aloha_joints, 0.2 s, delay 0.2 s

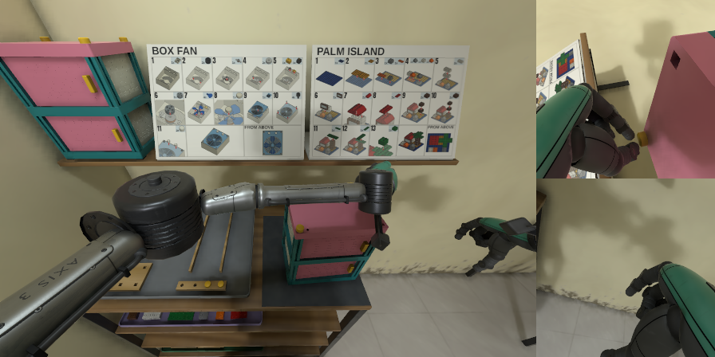R joints 83 124 -100 120 -107 37 -152, 301 -538 1001, 3 7 -100, 93 -37 0, 49, tips 15 3 125, 15 90 125, 6 43 74, -10 40 66, -21 39 60. L joints 82 -16 -92 75 22 -55 8, 471 -313 1096, 81 3 -58, -7 100 -5, 0, tips 15 -36 124, 16 -55 125, 7 -44 74, -10 -40 65, -21 -39 60. Torso joints 354. Base. Head -6 36. Camera 101 -10 1424, 79 -9 -61, -11 -99 0
[1.435, -0.272, -1.600, 1.307, 0.380, -0.955, 0.136, 0.00, 0.015, -0.036, 0.124, 0.016, -0.055, 0.125, 0.007, -0.044, 0.074, -0.010, -0.040, 0.065, -0.021, -0.039, 0.060, 1.454, 2.159, -1.741, 2.100, -1.874, 0.653, -2.655, 0.51, 0.015, 0.003, 0.125, 0.015, 0.090, 0.125, 0.006, 0.043, 0.074, -0.010, 0.040, 0.066, -0.021, 0.039, 0.060, 0.354, 0.000, 0.000, 0.000, -0.106, 0.628]

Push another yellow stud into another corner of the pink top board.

[1.427, -0.274, -1.606, 1.301, 0.371, -0.949, 0.140, 0.00, 0.015, -0.037, 0.125, 0.016, -0.057, 0.126, 0.007, -0.044, 0.074, -0.010, -0.040, 0.065, -0.021, -0.039, 0.060, 1.454, 2.158, -1.741, 2.100, -1.874, 0.653, -2.655, 0.50, 0.015, 0.003, 0.125, 0.015, 0.090, 0.125, 0.006, 0.043, 0.074, -0.010, 0.040, 0.066, -0.021, 0.039, 0.060, 0.354, 0.000, 0.000, 0.000, -0.106, 0.628]
